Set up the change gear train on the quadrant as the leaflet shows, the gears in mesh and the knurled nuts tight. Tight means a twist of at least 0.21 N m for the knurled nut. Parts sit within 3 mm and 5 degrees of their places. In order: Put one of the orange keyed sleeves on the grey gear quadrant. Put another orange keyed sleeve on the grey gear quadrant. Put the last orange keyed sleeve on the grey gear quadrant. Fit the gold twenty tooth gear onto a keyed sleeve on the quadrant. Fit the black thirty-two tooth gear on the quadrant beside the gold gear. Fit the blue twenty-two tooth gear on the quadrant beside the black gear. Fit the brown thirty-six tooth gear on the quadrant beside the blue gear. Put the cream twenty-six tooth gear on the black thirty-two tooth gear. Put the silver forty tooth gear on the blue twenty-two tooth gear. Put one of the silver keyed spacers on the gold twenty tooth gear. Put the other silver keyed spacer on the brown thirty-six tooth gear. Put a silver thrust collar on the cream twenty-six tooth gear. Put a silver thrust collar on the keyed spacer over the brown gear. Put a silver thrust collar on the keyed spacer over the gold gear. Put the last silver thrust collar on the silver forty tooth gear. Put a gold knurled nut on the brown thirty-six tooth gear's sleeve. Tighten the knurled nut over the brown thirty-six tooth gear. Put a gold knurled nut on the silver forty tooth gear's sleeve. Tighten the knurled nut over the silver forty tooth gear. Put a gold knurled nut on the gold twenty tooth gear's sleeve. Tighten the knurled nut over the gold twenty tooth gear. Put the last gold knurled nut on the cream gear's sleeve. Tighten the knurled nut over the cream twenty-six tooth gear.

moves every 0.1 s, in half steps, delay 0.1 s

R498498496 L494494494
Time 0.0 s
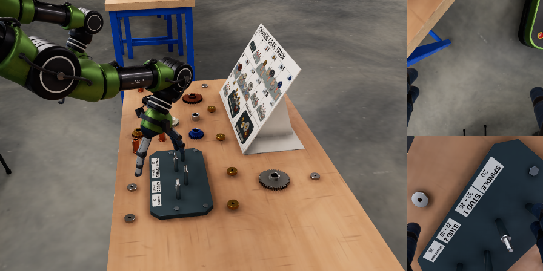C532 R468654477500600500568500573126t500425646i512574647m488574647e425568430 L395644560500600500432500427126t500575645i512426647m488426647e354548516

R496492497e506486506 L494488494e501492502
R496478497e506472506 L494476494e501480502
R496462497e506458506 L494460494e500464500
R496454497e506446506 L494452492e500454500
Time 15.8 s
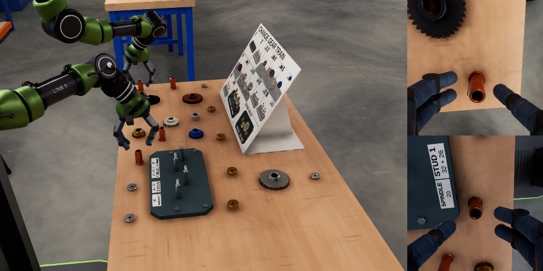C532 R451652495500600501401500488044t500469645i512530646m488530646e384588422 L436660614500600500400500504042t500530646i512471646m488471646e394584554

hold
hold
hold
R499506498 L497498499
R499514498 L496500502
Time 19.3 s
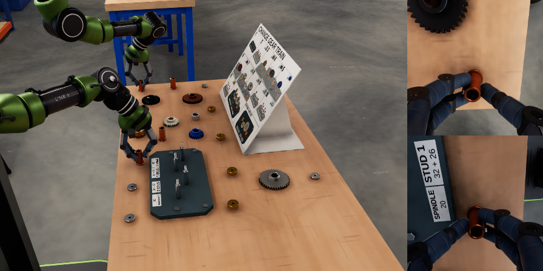C532 R451661494500600501401500488010t500485645i512512647m488512647e384588423 L435661615500600500400500501008t500512645i512486647m488489646e394583555

Rt500514494i500490496 Li500510496m500507497
Ri500490496m500490496 Li500511496
Rt500512495
Lt500490496i500512496m500508497
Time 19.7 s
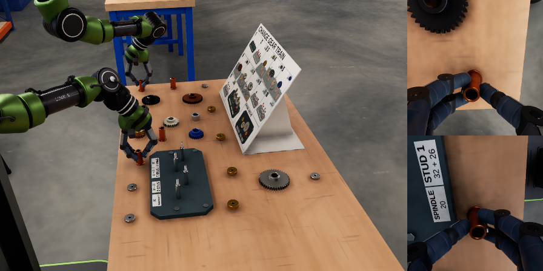C532 R451661494500600501401500488007t500487644i512511646m488511646e384588423 L435661615500600500400500501007t500512645i512486647m488489646e394583555

hold
Lt500489496
Lt500489495i500512495
R499496498 Lt500488495m500508497
R497482499 L497488499500506500500i500513495
R499466498 L497474499500516500500m500509497
R502444495500502500500 L499460498500526500500
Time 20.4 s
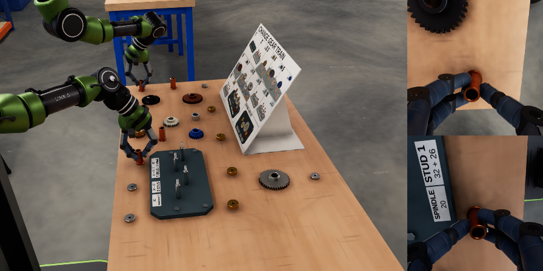C532 R451661494500600501401500488007t500487644i512511646m488511646e384588423 L435661615500600500400500502007t500512645i512487647m488489646e394583555

R507428487500506500500 L502452492500536500500m500509496
R517422473500512500500 L508452489500542500500t500487494i500514494m500510496
R530424459500520500500 L513456486500544500500
R541432444498526501500 L517464482500546500500
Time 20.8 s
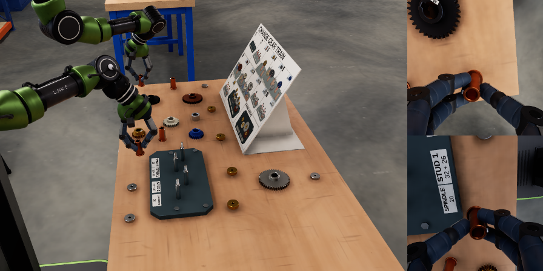C532 R452651493500600501400500491007t500487644i512511646m488511646e383588421 L436654615500600499402501519006t500512645i512487647m488490646e392585552

R545442435498530501500 L520470478500546500500
R548452429498532501500 L521474475500546500500
R550460424500534500500 L519478472500546500500
R551474421499536498500 L522480473502546499500
